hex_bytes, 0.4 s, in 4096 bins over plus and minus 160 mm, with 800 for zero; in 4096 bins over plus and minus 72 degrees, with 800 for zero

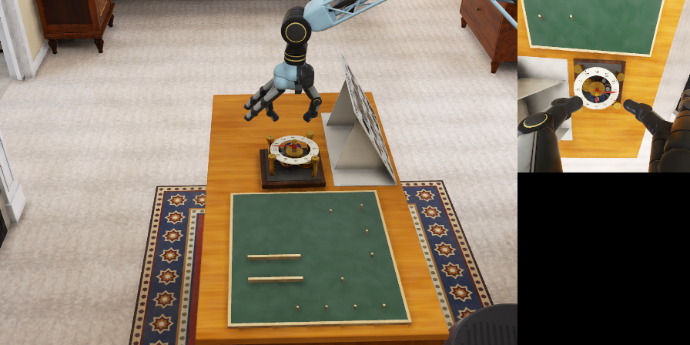R 85 979 1552, -4 100 0, -100 -4 -4, 70, tips 0 -48 174, 30 125 157, 0 45 175, -30 124 157. Camera 1205, -1 61 79, 100 1 0

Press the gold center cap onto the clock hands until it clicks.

A1B8DE6B78318028024FF8007438028008008008008E9819800800800
